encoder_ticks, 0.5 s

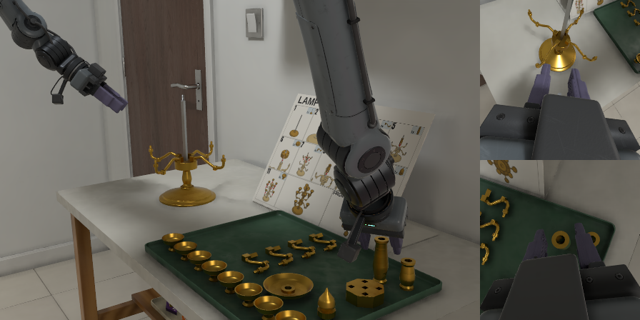R joints -23 54 -34 80 7 4 47, 305 -439 78, 65 18 -74, 28 -96 0, 44. L joints 8 83 -72 111 7 11 44, 317 316 248, 47 -61 -64, -79 -61 0, 29. Torso joints 701. Base. Camera -497 -855 450, 71 66 -25, 67 -74 -2
1782,2666,1664,2961,2125,2093,2584,44,2141,2996,1228,3311,2129,2168,2547,29,701,0,0,2048

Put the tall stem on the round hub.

1784,2668,1664,2961,2119,2093,2587,0,2141,2995,1228,3311,2129,2168,2547,29,701,0,0,2048
